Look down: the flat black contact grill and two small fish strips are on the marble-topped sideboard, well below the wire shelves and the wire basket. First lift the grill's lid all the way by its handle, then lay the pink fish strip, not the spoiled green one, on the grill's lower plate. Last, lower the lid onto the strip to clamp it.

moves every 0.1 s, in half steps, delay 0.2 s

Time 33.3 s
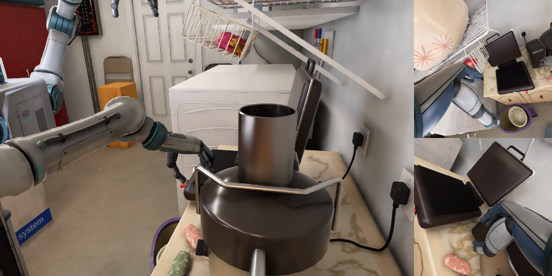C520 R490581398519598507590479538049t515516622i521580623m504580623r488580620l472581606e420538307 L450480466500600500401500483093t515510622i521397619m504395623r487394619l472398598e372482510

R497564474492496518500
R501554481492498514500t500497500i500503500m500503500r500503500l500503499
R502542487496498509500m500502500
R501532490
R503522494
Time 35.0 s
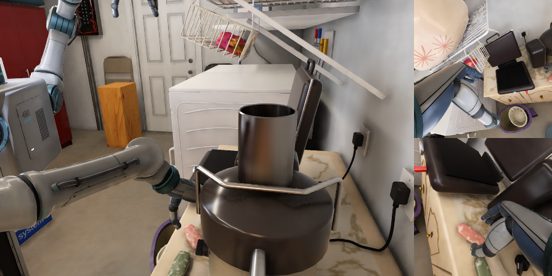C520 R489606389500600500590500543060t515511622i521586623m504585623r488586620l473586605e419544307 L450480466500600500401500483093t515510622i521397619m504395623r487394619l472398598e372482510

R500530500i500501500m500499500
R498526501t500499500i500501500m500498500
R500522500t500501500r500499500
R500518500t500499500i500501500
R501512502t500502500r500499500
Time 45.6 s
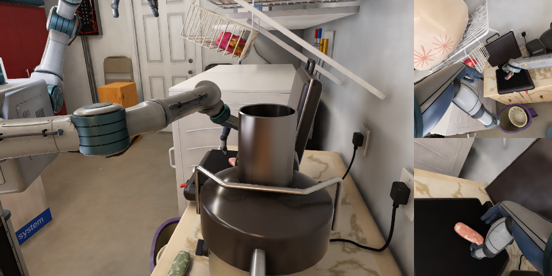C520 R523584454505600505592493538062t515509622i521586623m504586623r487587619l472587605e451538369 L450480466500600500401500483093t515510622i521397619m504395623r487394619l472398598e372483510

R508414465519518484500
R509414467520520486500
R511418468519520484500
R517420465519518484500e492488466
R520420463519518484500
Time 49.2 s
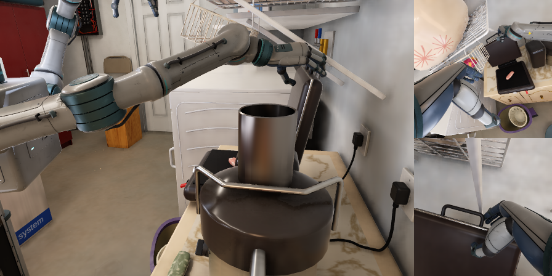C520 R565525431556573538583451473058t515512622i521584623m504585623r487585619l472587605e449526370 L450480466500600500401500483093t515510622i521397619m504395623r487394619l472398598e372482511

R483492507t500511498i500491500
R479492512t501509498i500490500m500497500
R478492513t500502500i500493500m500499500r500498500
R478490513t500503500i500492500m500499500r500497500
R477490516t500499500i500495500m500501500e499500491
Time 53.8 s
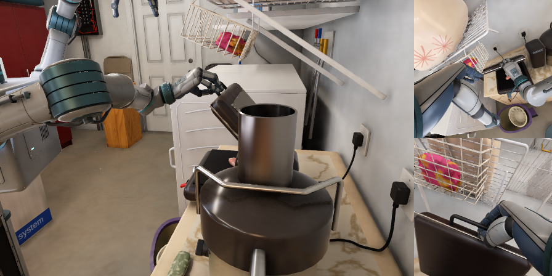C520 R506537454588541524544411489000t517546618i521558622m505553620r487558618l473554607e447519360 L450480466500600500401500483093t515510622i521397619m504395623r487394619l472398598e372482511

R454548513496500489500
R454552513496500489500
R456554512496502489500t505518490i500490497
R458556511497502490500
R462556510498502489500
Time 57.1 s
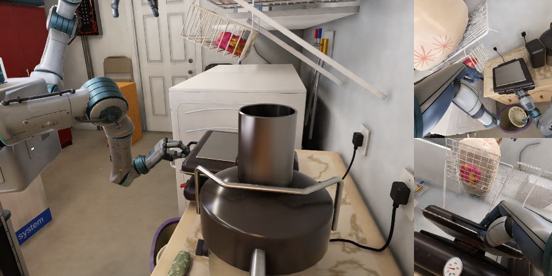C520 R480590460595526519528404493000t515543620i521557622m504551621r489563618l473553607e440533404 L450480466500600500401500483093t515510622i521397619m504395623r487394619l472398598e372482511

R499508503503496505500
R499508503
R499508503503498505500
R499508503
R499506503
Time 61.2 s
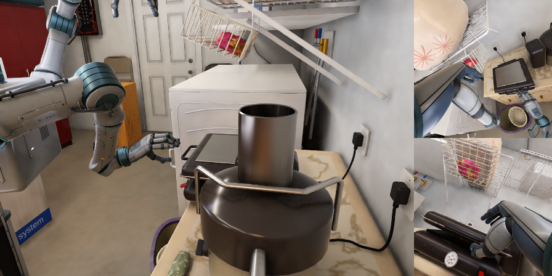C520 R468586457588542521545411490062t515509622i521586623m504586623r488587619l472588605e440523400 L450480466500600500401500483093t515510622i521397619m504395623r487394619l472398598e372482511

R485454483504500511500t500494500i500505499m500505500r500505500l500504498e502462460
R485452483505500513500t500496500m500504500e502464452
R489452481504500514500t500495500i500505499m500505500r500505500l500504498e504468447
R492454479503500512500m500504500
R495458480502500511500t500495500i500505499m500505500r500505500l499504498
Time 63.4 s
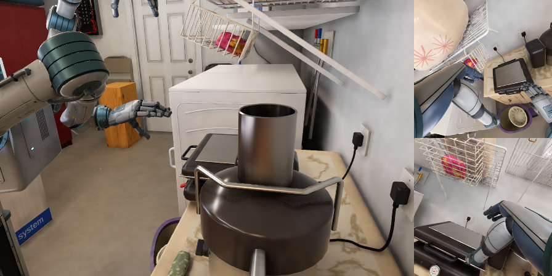C520 R461559446575562525566426485093t515490622i522603619m504605623r488605619l472602598e443509370 L450480466500600500401500483093t515510622i521397619m504395623r487394619l472398598e372482511

done
